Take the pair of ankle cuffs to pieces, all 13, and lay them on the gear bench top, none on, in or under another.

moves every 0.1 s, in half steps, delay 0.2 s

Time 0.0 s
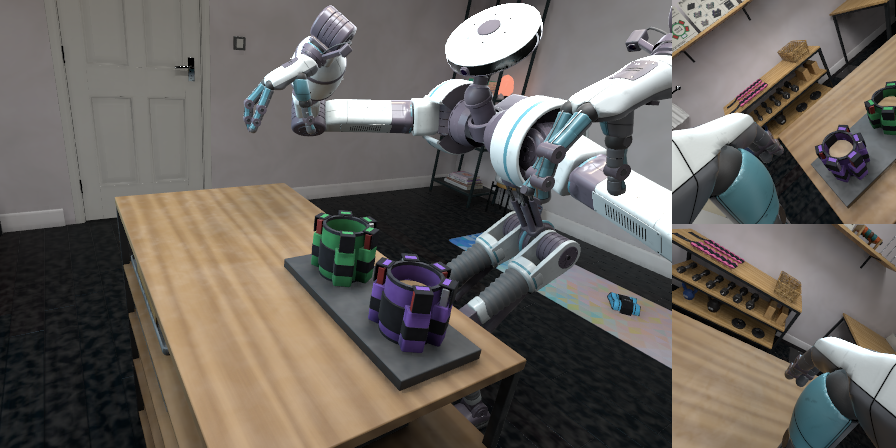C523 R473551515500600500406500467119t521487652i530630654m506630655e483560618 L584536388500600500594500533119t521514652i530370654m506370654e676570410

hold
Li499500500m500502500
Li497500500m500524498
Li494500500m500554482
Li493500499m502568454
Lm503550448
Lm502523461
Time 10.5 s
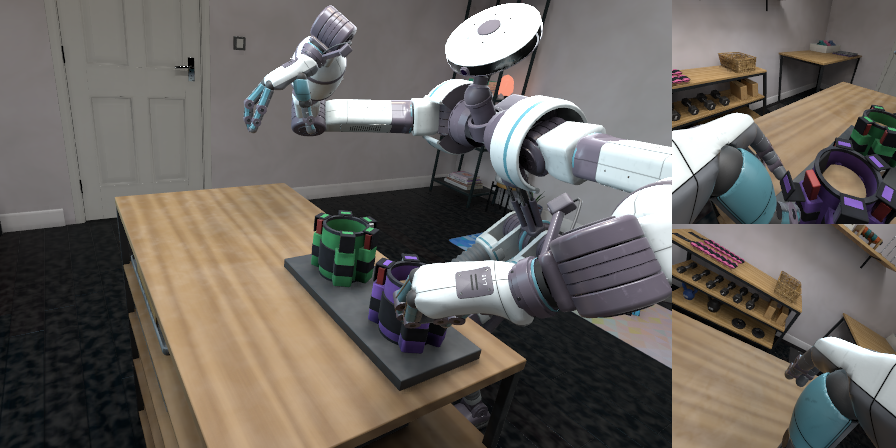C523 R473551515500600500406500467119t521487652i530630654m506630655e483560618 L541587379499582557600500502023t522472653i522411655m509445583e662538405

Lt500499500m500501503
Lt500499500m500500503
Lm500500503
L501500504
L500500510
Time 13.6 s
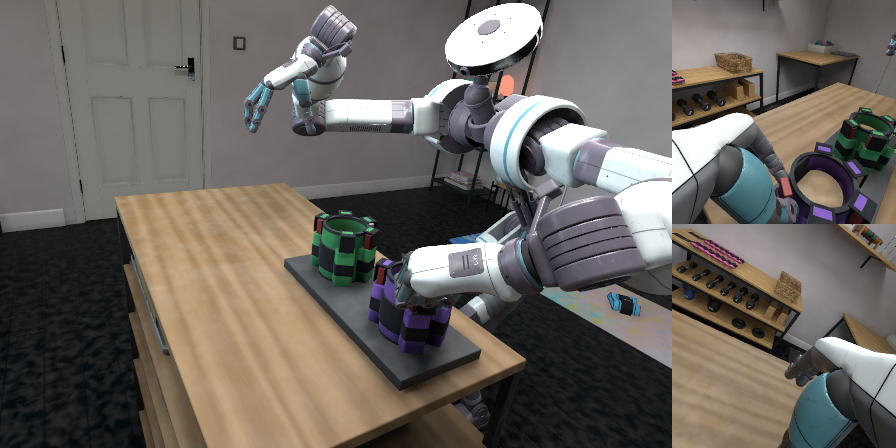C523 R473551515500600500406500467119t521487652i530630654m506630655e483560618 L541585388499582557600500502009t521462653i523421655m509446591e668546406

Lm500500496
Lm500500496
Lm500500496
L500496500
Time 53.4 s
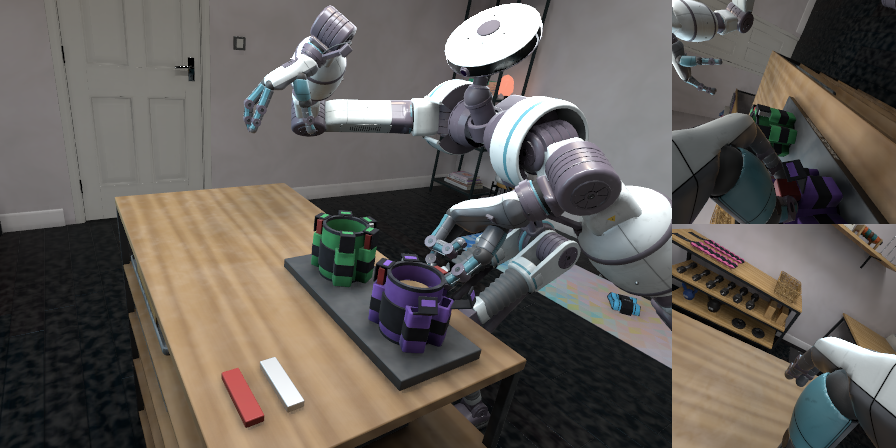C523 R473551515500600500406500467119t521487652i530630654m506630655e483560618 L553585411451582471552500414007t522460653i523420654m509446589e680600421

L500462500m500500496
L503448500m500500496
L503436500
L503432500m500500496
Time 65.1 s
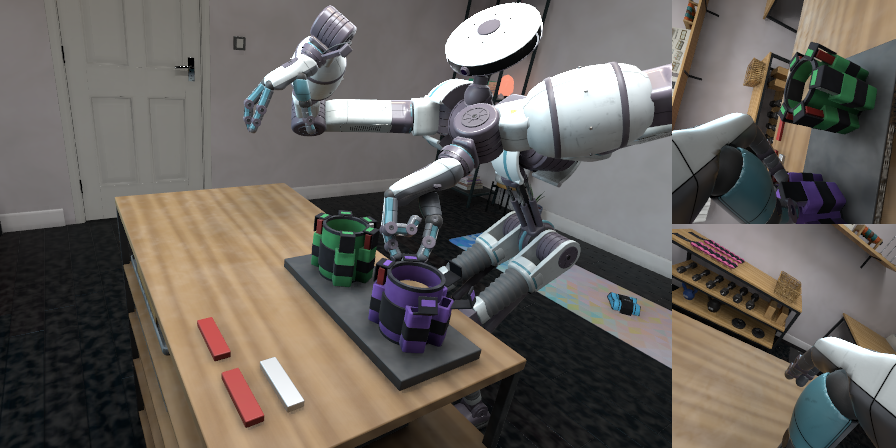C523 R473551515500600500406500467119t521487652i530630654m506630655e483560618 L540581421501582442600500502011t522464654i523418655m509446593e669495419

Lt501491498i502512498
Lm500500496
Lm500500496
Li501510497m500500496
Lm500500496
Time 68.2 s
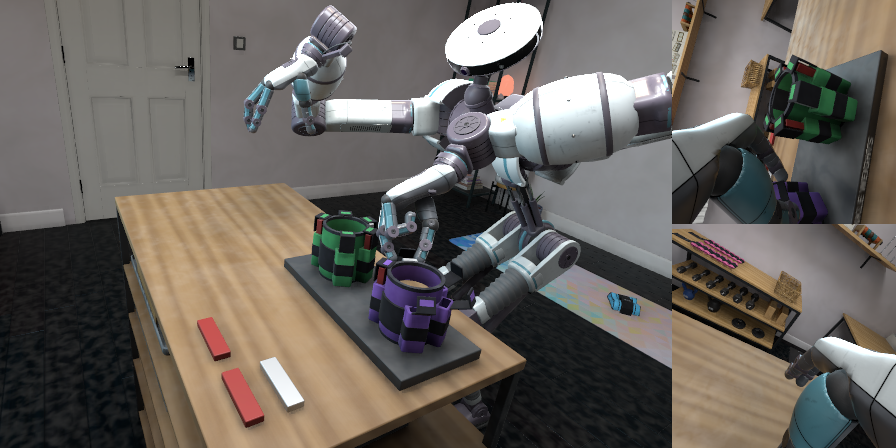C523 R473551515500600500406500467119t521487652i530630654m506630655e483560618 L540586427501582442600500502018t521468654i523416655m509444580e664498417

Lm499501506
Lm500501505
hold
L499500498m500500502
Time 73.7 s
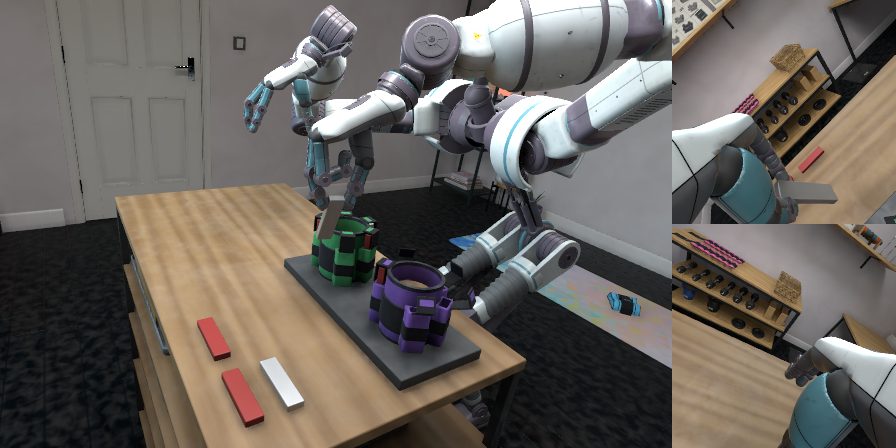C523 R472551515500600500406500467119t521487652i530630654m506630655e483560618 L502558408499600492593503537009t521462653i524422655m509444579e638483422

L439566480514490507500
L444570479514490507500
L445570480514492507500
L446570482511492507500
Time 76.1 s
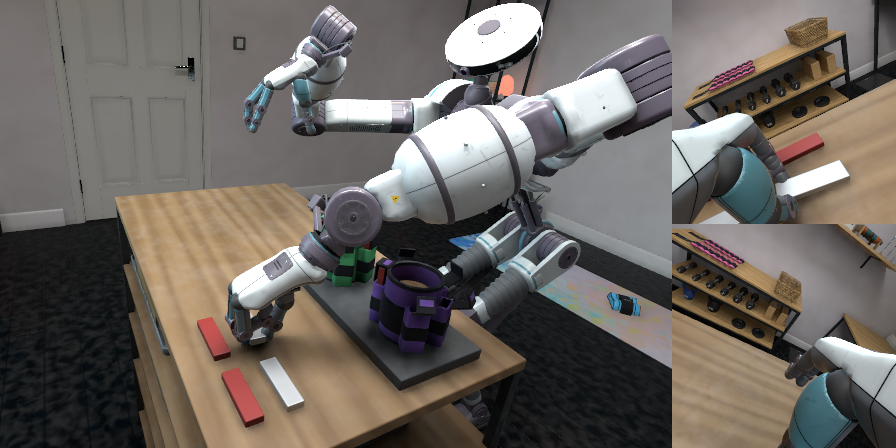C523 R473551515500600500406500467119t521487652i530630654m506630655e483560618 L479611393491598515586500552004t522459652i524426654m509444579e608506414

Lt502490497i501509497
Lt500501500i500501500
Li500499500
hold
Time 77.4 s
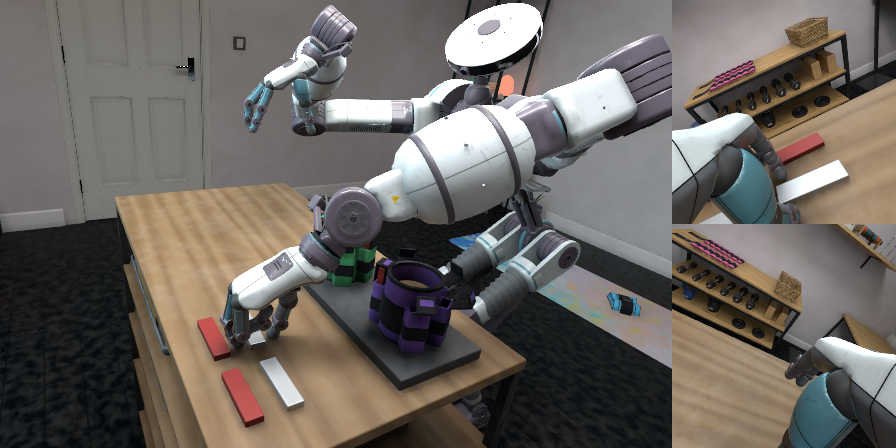C523 R473551515500600500406500467119t521487652i530630654m506630655e483560618 L479611393491599515586500552023t521472653i522413654m509445586e608506414

Lt500501501m500501504
Lt500500501m500500502
Lt500499501
hold
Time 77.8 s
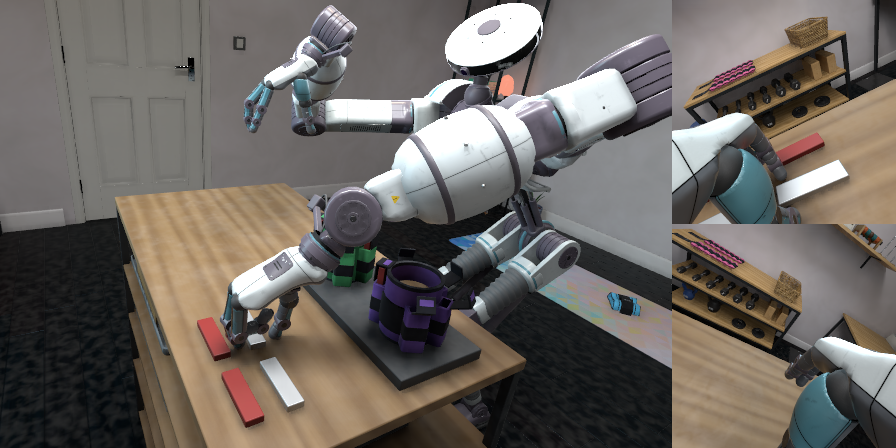C523 R473551515500600500406500467119t521487652i530630654m506630655e483560618 L479611393491599515586500552022t521473654i522414654m509446592e608506414

L500498500t500502500i499497500
L500490500i500497500
L501476502e504484505
L503460503499498498500t501500500i500499500
L505444503496496495500
L511432507494492492500t500499500
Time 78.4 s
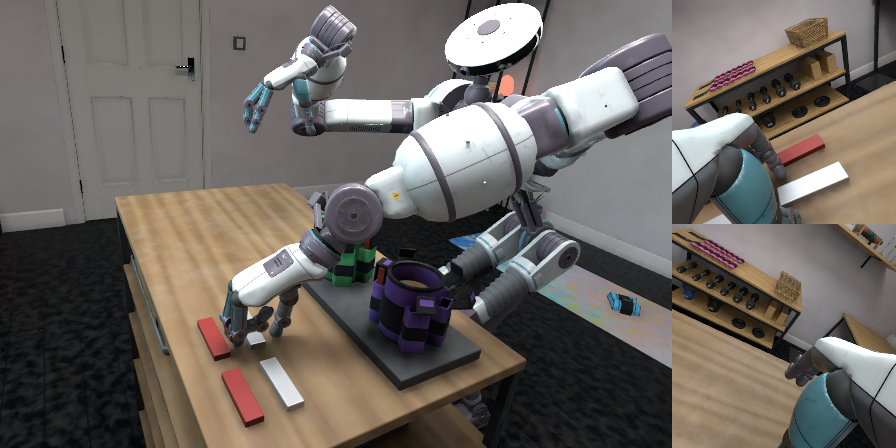C523 R472551514500600500406500467119t521487652i530630654m506630655e483560618 L479609393491598515586500552026t521475653i522411654m509446593e609505414

L516422510490490490500
L524416514487488487500
L531416516486484483500e512434537
L535416518485482481500e516448529
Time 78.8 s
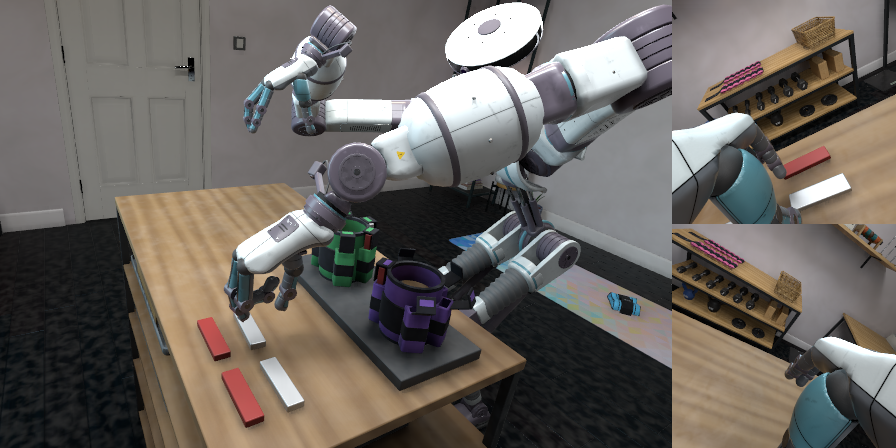C523 R472551515500600500406500467119t521487652i530630654m506630655e483560618 L482593394495600509582499557025t521474653i522411654m509446593e612491420

L541422521484482480500e521464519
L545430523481482480500e519464520
L553446529482480478500e516472516
L562460535481478477500e516484507
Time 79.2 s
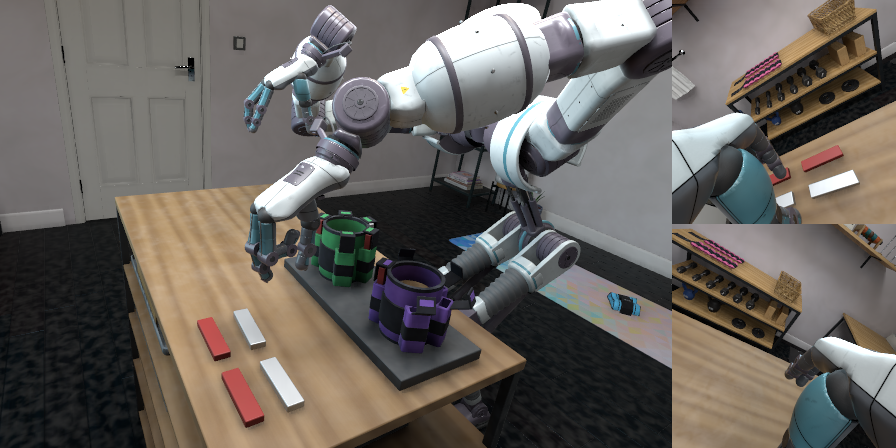C523 R473551515500600500406500467119t521487652i530630654m506630655e483560618 L491576397506600498574497567025t521474653i522411654m509446593e617482425

L569476537480478475500e511486507
L574492537480478475500e505490506
L573500538481480477500e501490507
L573510538482480478500e502504499
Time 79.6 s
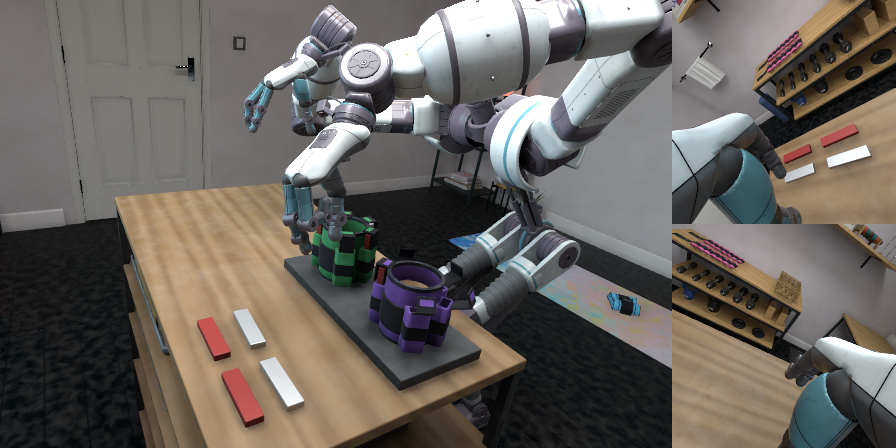C523 R473551515500600500406500467119t521487652i530630654m506630655e483560618 L505569404522597486562497578025t521474653i522411654m509446593e620479426

L566516534485484481500e498508494
L557526526489486483500
L544532516493490488500
L529538510495494491500
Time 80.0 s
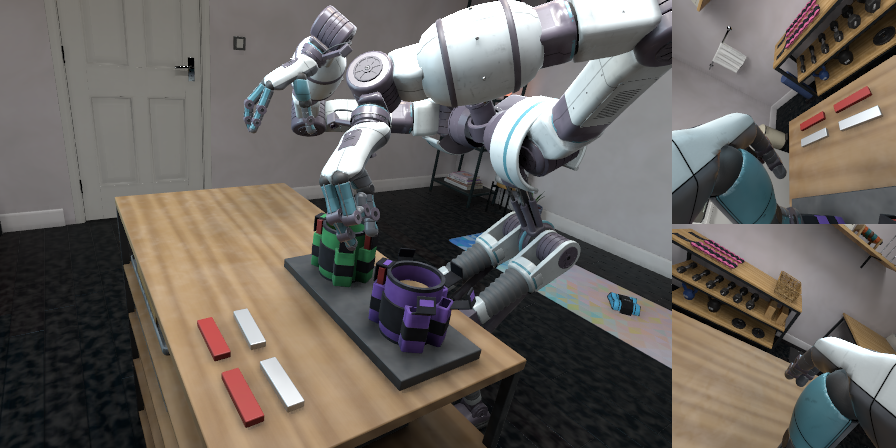C523 R473551515500600500406500467119t521487652i530630654m506630655e483560618 L520570410535591478552500585025t521474653i522411654m509446593e621479426

L515536503
L507534499
L504528499
L504522499
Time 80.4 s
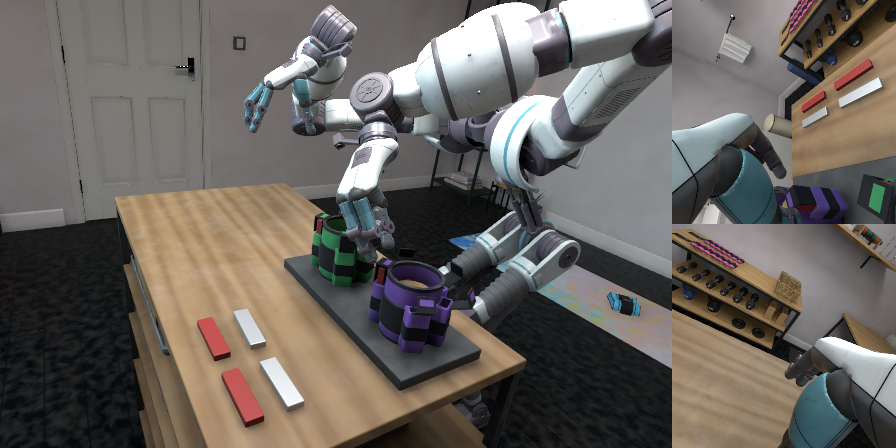C523 R472551515500600500406500467119t521487652i530630654m506630655e483560618 L525577412540589477549501587025t521474653i522411654m509446593e619480425

L503512500
hold
hold
L499500498
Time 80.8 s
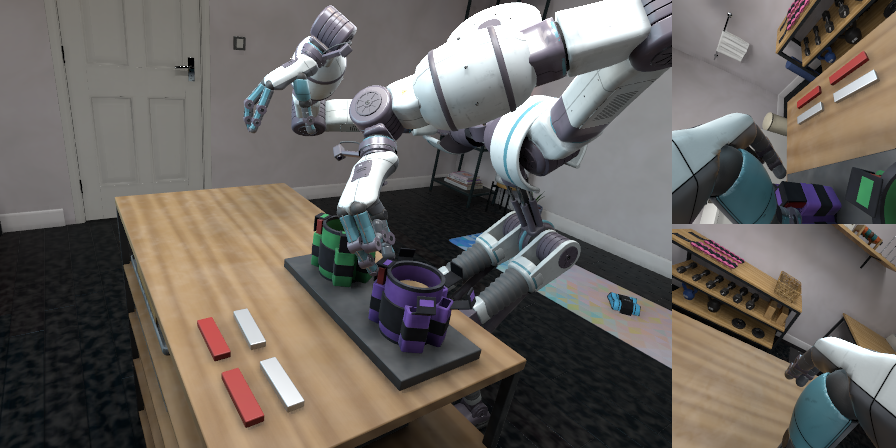C523 R473551515500600500406500467119t521487652i530630654m506630655e483560618 L526581412541588477549500587025t521474653i522411654m509446593e619481425

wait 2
Lt500497500i500501500
Lt500494500i500504500
hold
Lt500495500i500504500
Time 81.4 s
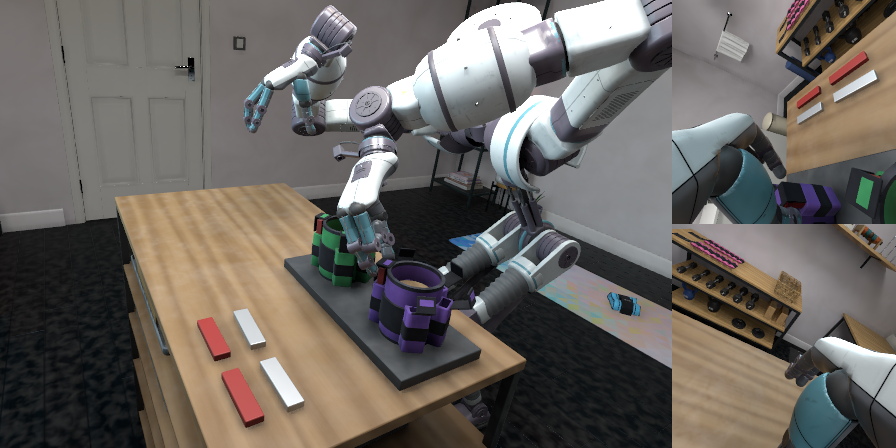C523 R473551515500600500406500467119t521487652i530630654m506630655e483560618 L526581412541588477549500587024t521472653i522411654m509446593e619482425

Lt500495500i500504500
Li500504500
Lt500496500i500504500
Lt500500499i501504500
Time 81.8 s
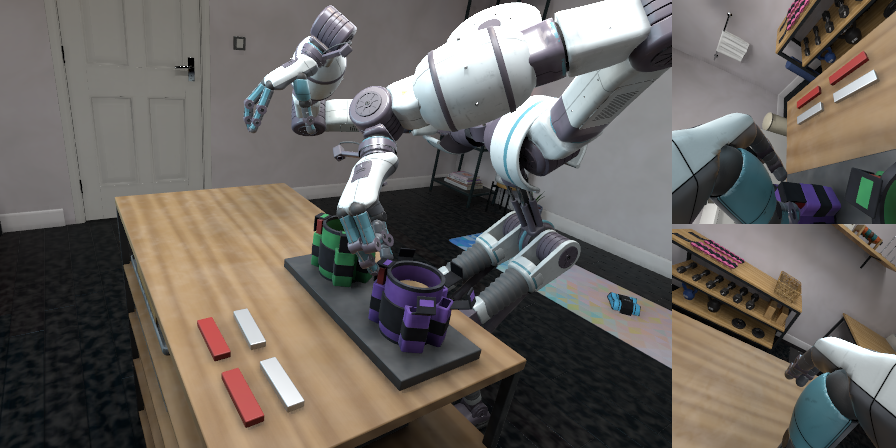C523 R473551515500600500406500467119t521487652i530630654m506630655e483560618 L526581412541588477549500587015t521466653i523416655m509446593e619482425

Li501504500
Lt500497499i500501499
Lt500493499i500504499m500500498
Lt501489498i501507498m500501496
Lt501489498i501508498
L500500500m500500496
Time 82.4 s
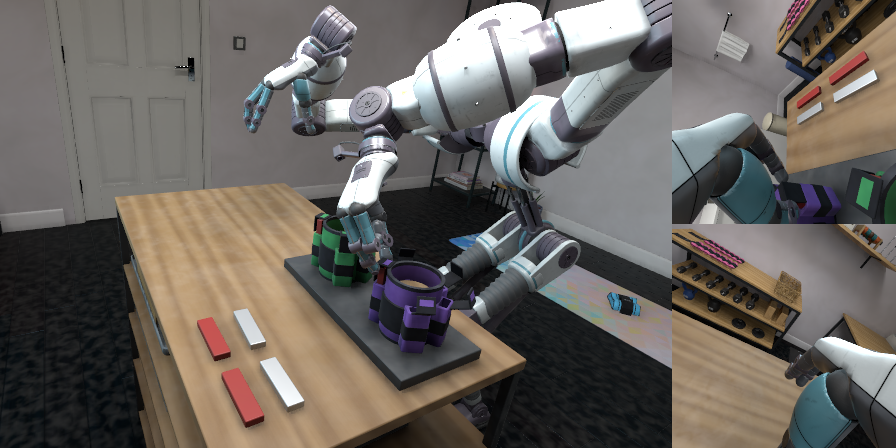C523 R473551515500600500406500467119t521487652i530630654m506630655e483560618 L526581412541588477549500587011t521464653i523419654m509446592e619482425

Lt501491498m500500496
Lm500500496
Lm500500496
hold
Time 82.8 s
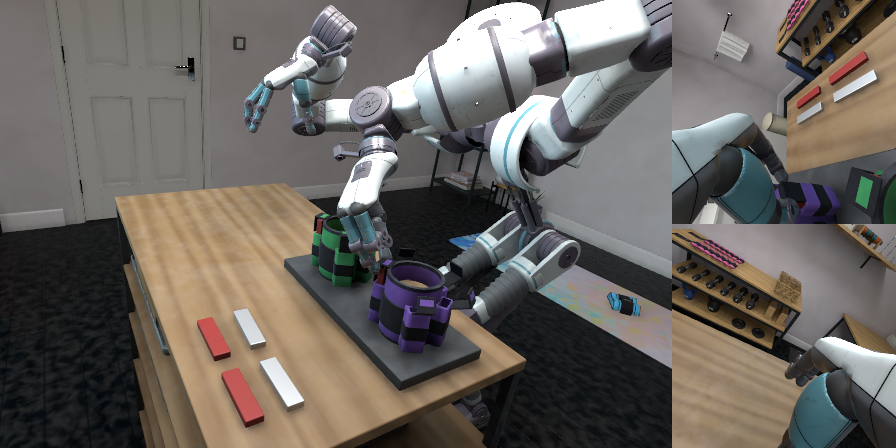C523 R473551515500600500406500467119t521487652i530630654m506630655e483560618 L526581412541588477549500587010t522463653i523420654m509446586e619482425

L498500501m500500496
L494500502
L489500506m500500497
L486502509m500499498
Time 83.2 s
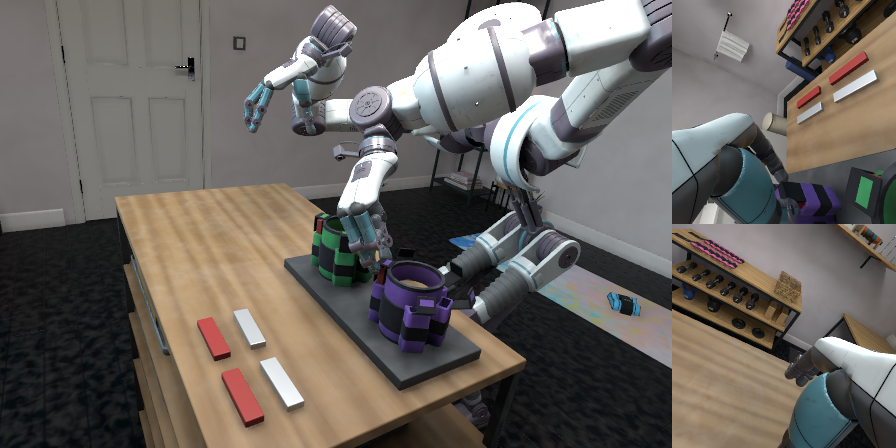C523 R473551515500600500406500467119t521487652i530630654m506630655e483560618 L526581412541588477549500587010t522463653i523420654m509446582e618481425

L486506509
L485508510
L485510510m500499499e482512497
L486514509e485522489
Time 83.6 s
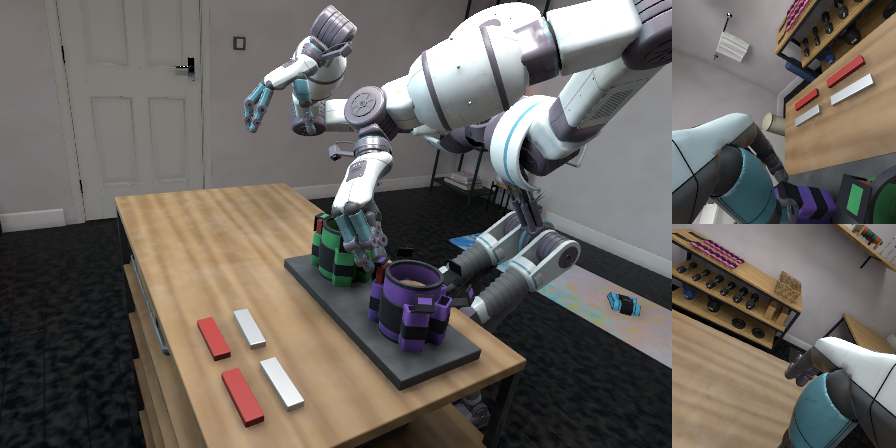C523 R473551515500600500406500467119t521487652i530630654m506630655e483560618 L523582413541588477548500587010t522463653i523420654m509445580e614481426

L489516506e490526485
L493514504e493524488
L496510501
L497506500
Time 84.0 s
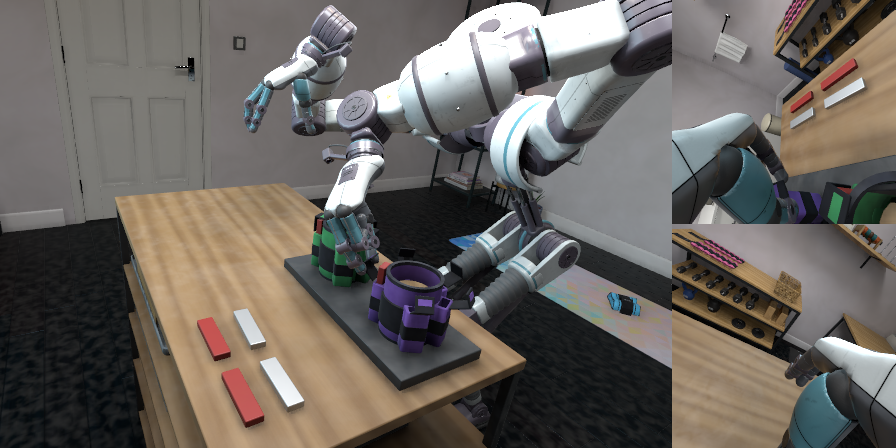C523 R473551515500600500406500467119t521487652i530630654m506630655e483560618 L521585415541588477549500587010t522463653i523420654m509444579e612486424

hold
L500504500
hold
hold
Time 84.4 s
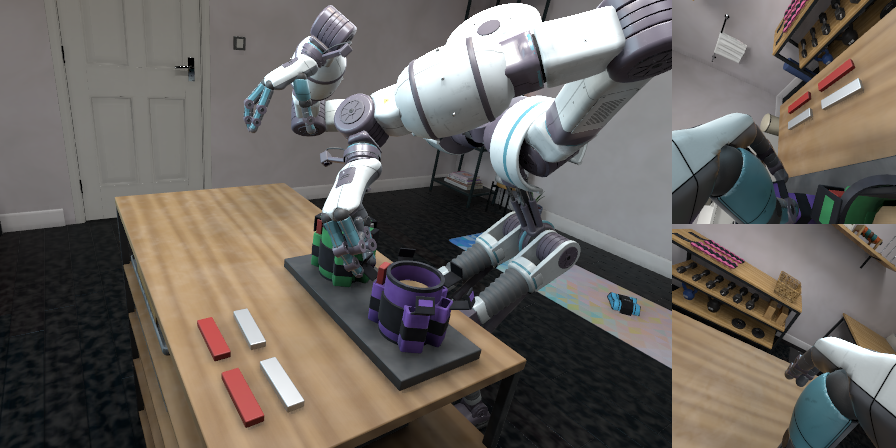C523 R473551515500600500406500467119t521487652i530630654m506630655e483560618 L520586415541588477549500587010t522463653i523420654m509444579e611486423

hold
Lt500493499i501507499
Lt500497499i500503499
Lt500501500i500499500
hold
Lt500501500i500499500
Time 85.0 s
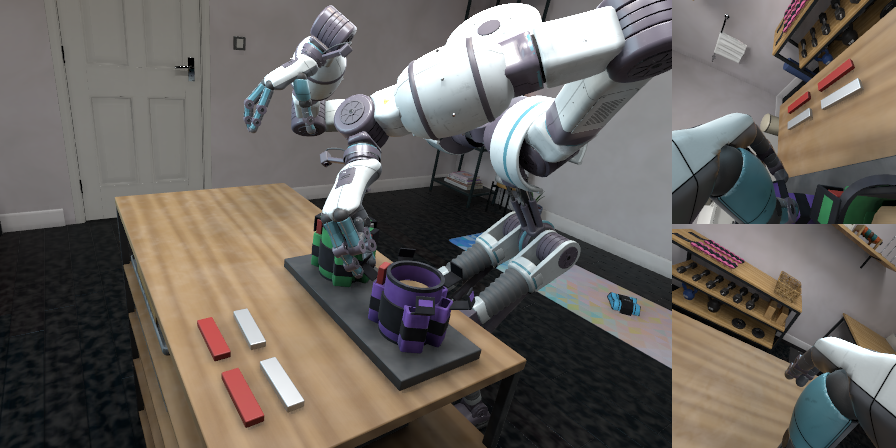C523 R473551515500600500406500467119t521487652i530630654m506630655e483560618 L520586415541588477549500587011t522463653i523419655m509444579e611486423

Lt500501500
Lt500502500i500498500
Lt500507500i499494500m500501503
Lt500507500m500501507
Lm500500507
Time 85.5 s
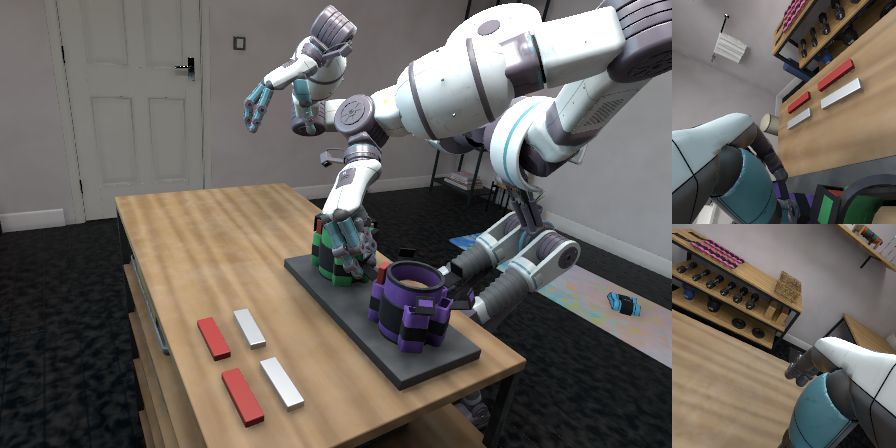C523 R473551515500600500406500467119t521487652i530630654m506630655e483560618 L520586415541588477549500587015t522465653i523417654m509444579e611486423

Li500499500m500500508
Lm500500507
Lm500500503
L506498498m500500503
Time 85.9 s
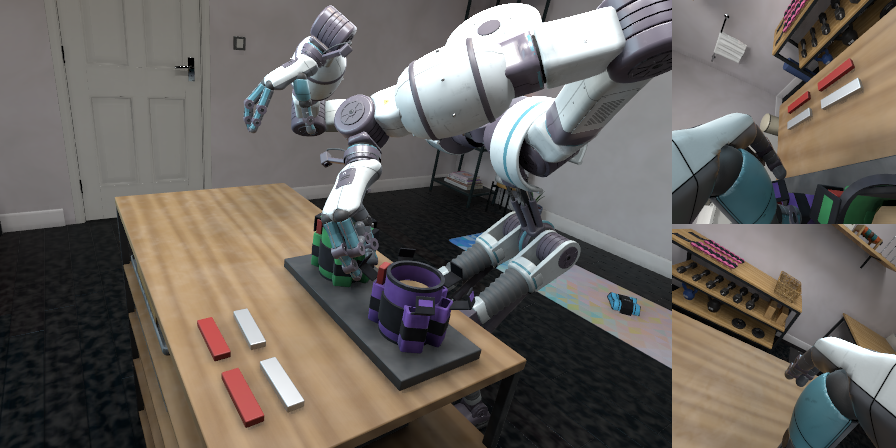C523 R473551515500600500406500467119t521487652i530630654m506630655e483560618 L520586415541588477549500587023t522472653i522412654m509445588e611486423

L511498494m500500502
L518498490
L524498488m500500502
L525498487
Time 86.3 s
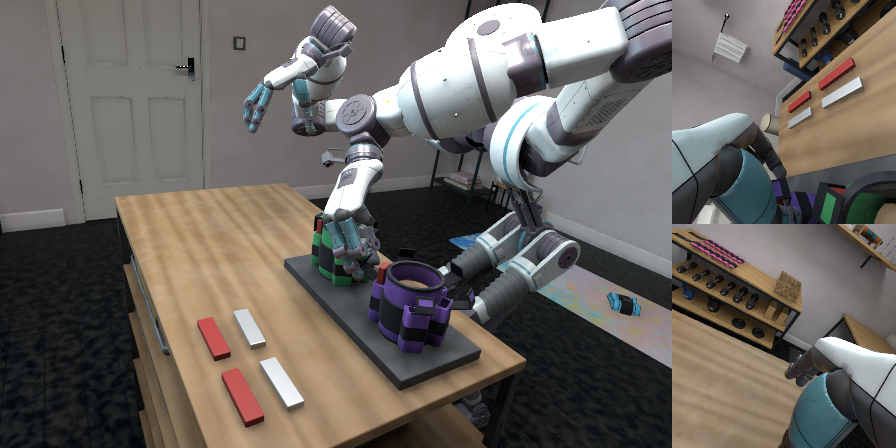C523 R473551515500600500406500467119t521487652i530630654m506630655e483560618 L522586414541588477549500587023t522472653i522412654m509446592e614487422

L525498487
L521498488
L516498492
L509498495
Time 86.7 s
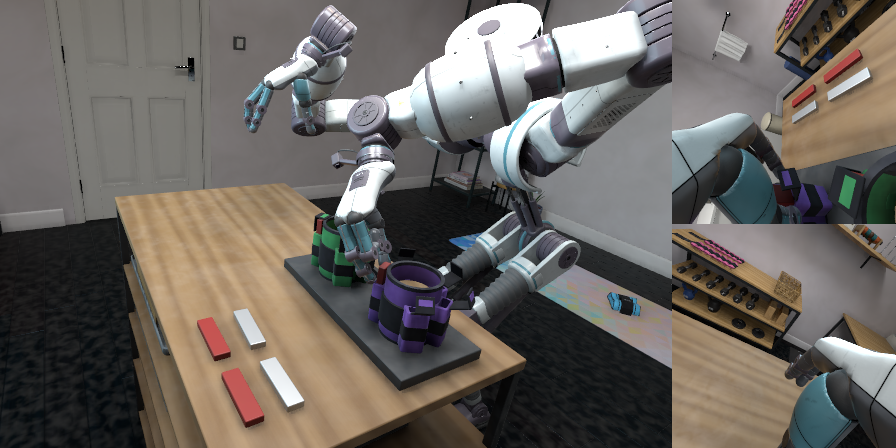C523 R473551515500600500406500467119t521487652i530630654m506630655e483560618 L526585412540589477549500587023t522472653i522412654m509446593e619488421

hold
hold
L500500500
hold
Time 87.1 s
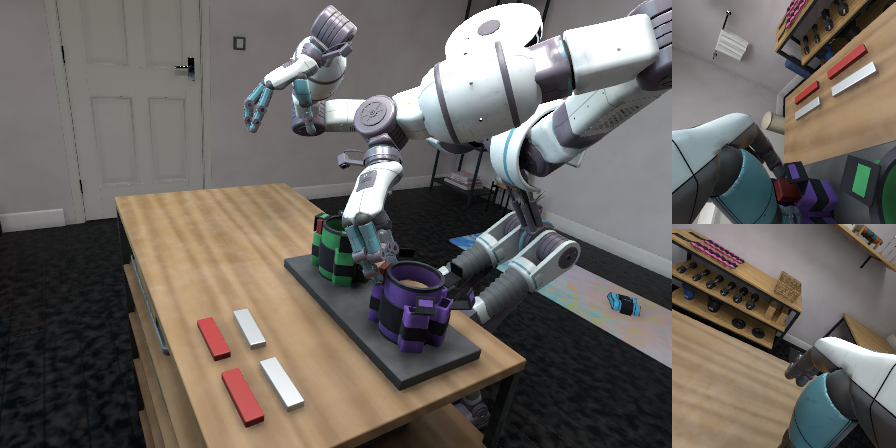C523 R473551515500600500406500467119t521487652i530630654m506630655e483560618 L528585411541588477549500587023t522472653i522412654m509446593e622488420

Lt500496500i500504500
hold
Lt500496500
Lt500496500i501504500
Li501504500
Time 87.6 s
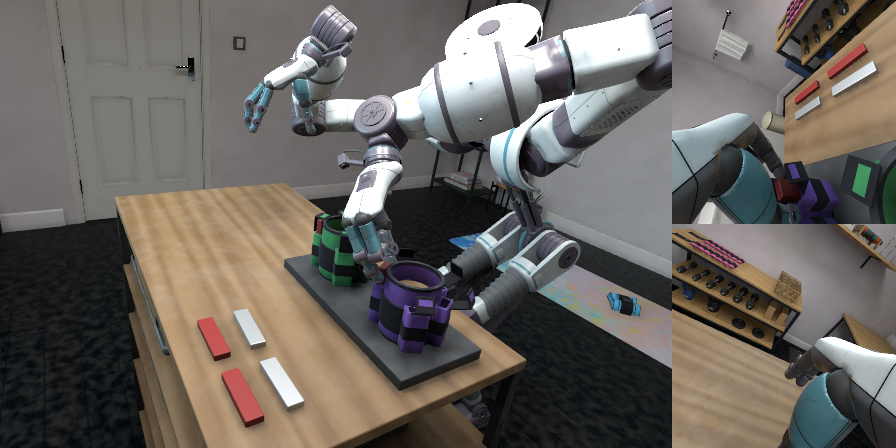C523 R473551515500600500406500467119t521487652i530630654m506630655e483560618 L528585411541588477549500587017t522468653i523415655m509446593e622488420

Lt499497500i500504500
Lt499497500i500504500
Lt500497500i500504500
Lt500496500i500499500
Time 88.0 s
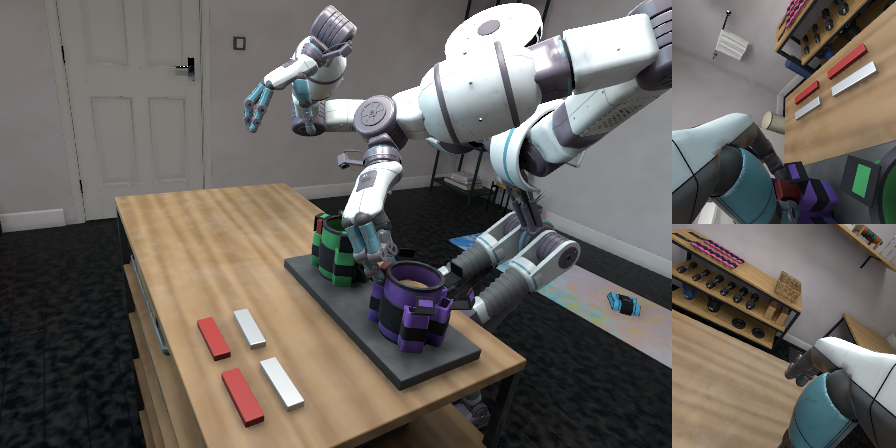C523 R473551515500600500406500467119t521487652i530630654m506630655e483560618 L528585411541588477549500587013t521465653i523419655m509446593e622488420

Lt500499500i500502500
Lt501491497i502511497m500500497
Lt502483495i504521494m500501496
Lt502478493i504523492
Lm500500496
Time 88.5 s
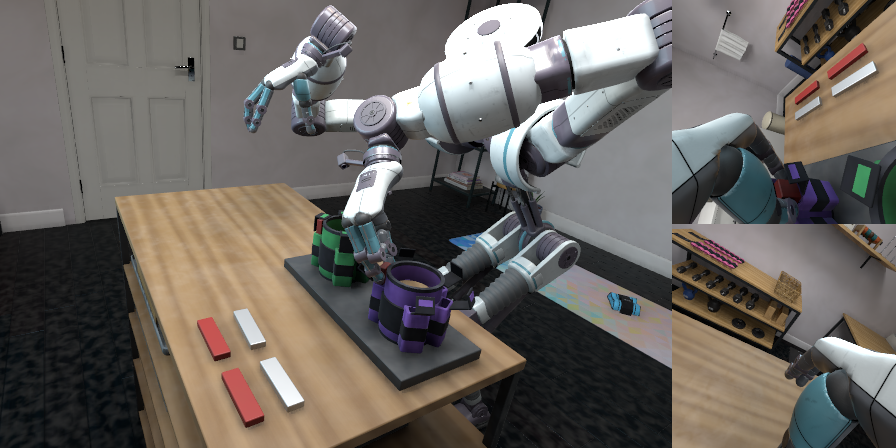C523 R473551515500600500406500467119t521487652i530630654m506630655e483560618 L528585411541588477549500587009t521463653i523421655m509446592e622488420

Li503522492m500500496
L500496500m500500496
L500490500m500500496
L500478500
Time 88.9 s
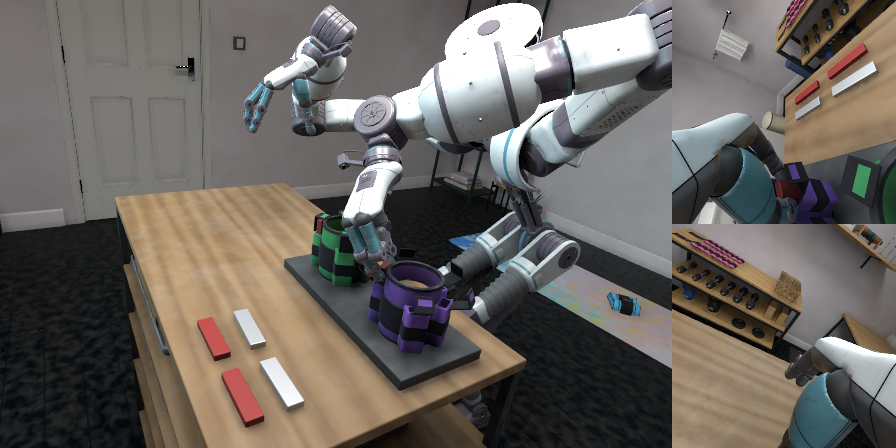C523 R473551515500600500406500467119t521487652i530630654m506630655e483560618 L528585411541588477549500587008t521462653i524422654m509446587e622488420

L500466500t503478493m500500496
L500450500
L500436500m500500496
L498428501
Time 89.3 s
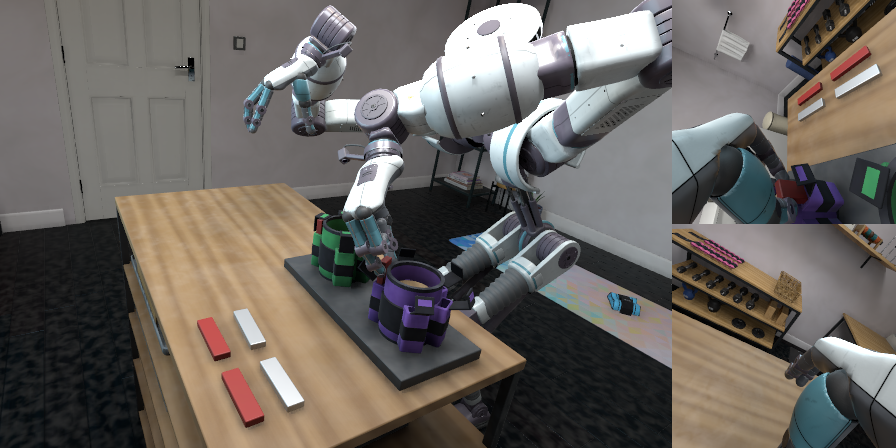C523 R473551515500600500406500467119t521487652i530630654m506630655e483560618 L528580411541588477549500587008t521462653i524422654m509446582e624486421

L500426500
L499428498m500498499
L497434497500500500500
L494448492507504505500
